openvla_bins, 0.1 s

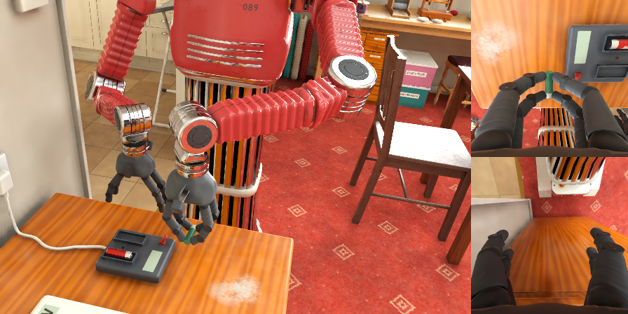R -258 111 1071, -8 85 52, 98 17 -13, 126, tips 18 -74 147, 18 74 147, -18 74 147, -18 -74 147. L -90 149 814, -8 85 52, -97 -18 16, 7, tips 18 11 146, 18 -12 146, -18 -12 146, -18 11 146. Camera 1410, 8 -85 -52

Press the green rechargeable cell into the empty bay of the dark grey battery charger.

128 128 128 128 128 128 255 128 128 128 128 128 128 128 128 128 128 128 128 119 125 128 126 150 142 0 128 128 128 128 128 128 128 128 128 128 128 128
